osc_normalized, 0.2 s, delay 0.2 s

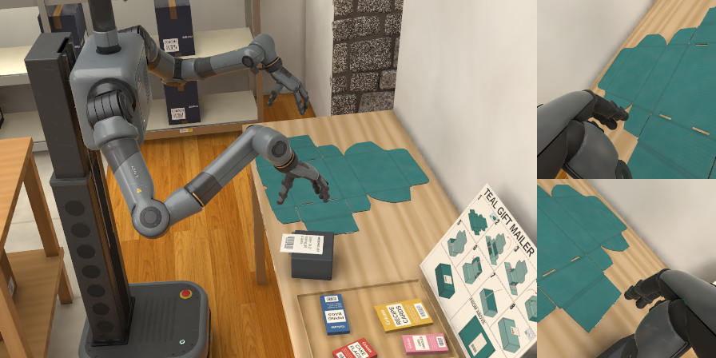R 557 -255 974, -8 -2 -100, 94 34 -8, 96, tips 17 -13 122, 29 106 123, 6 107 125, -18 107 121. L 555 270 971, -9 4 -100, -94 33 10, 96, tips 17 13 122, 29 -106 123, 6 -107 125, -18 -107 121. Base. Camera 429 -1655 2021, 2 82 -57, 100 -5 -3

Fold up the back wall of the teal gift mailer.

[0.001, -0.006, 0.001, 0.000, 0.000, 0.000, -1.00, 0.000, 0.000, 0.000, 0.000, 0.000, 0.000, 0.000, 0.000, 0.000, 0.000, 0.000, 0.000, 0.003, -0.006, -0.001, -0.001, 0.000, -0.007, -1.00, 0.000, 0.000, 0.000, 0.000, 0.000, 0.000, 0.000, 0.000, 0.000, 0.000, 0.000, 0.000, -0.008, 0.000, 0.030]
